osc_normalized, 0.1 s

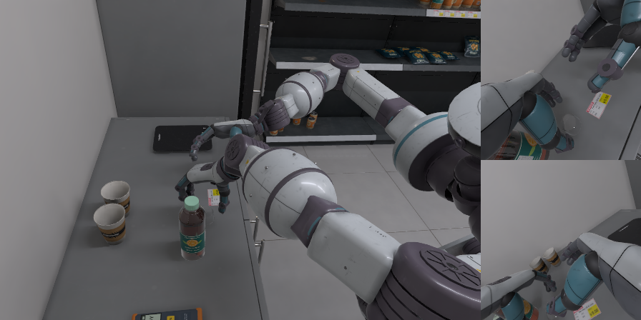R 757 -265 1026, 46 78 -42, 86 -50 1, 95, tips 21 0 153, 30 116 155, 5 116 155. L 780 -160 953, 0 0 -100, -87 50 0, 80, tips 21 -8 153, 30 -108 155, 6 -108 154. Camera 815 488 1618, -15 -77 -62, -99 13 7

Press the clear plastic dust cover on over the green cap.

[0.000, 0.000, 0.000, 0.000, 0.000, 0.000, -0.60, 0.000, 0.000, 0.000, 0.000, 0.000, 0.000, 0.000, 0.000, 0.000, 0.002, -0.006, -0.055, 0.000, 0.000, 0.000, -0.23, 0.000, -0.025, 0.000, 0.000, 0.019, 0.000, 0.000, 0.019, 0.000]
